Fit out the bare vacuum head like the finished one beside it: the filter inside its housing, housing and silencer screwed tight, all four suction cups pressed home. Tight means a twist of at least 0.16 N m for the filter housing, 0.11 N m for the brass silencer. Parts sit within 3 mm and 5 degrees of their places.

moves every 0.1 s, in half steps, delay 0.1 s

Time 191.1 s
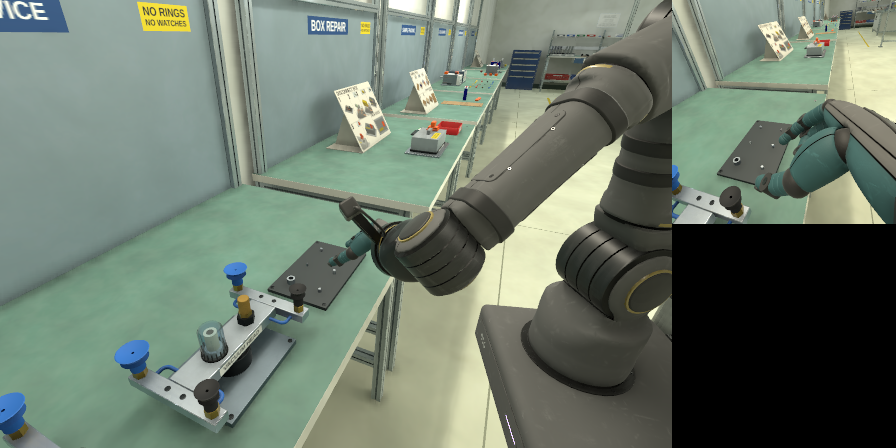C529 R503573356431564535545498590026t512513605i513566606m505536562e586505341

hold
R498498501
hold
hold
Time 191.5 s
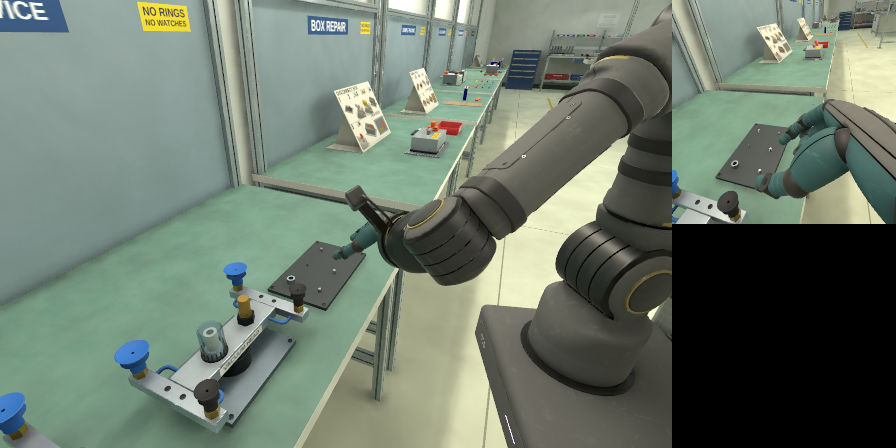C529 R504571356432564536545498589026t512513605i513566606m505536562e588505341

hold
hold
hold
hold
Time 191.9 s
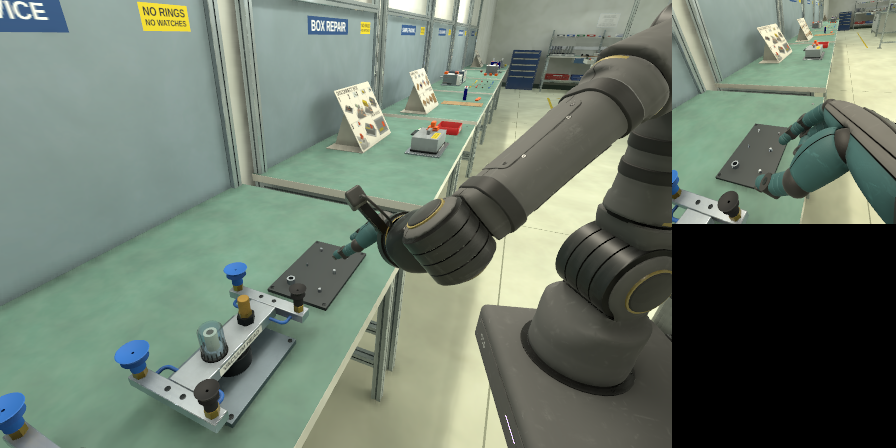C529 R504571356432564536545498589026t512513605i513566606m505536562e588505341

hold
hold
hold
hold
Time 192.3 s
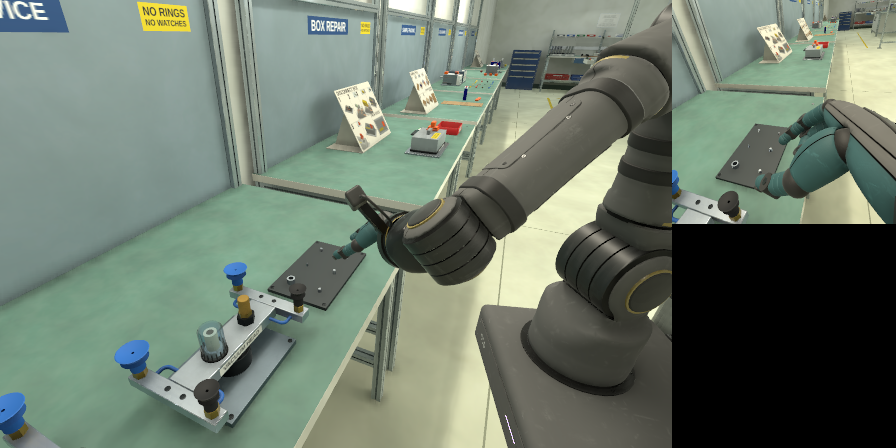C529 R504571356432564536545498589026t512513605i513566606m505536562e588505341

done
